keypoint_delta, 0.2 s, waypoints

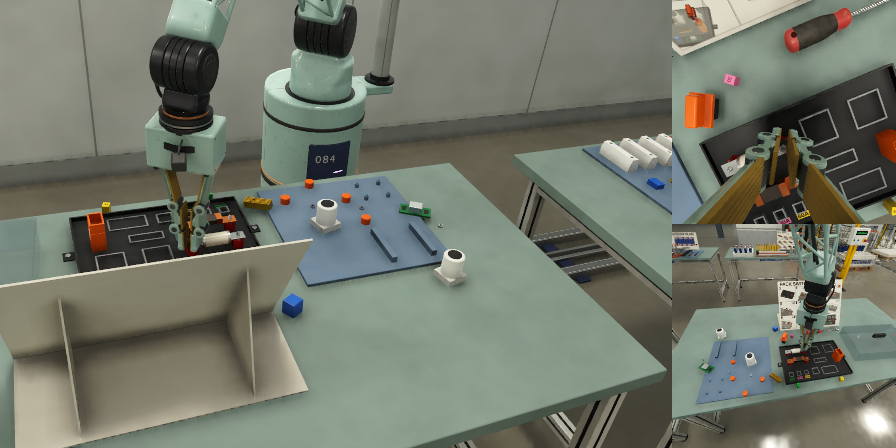R -202 762 1047, 0 100 0, -99 0 14, 10. Base. Camera 1617, 5 56 83, 100 -10 0

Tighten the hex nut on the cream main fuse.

R495500502490500494513500502 B500500500
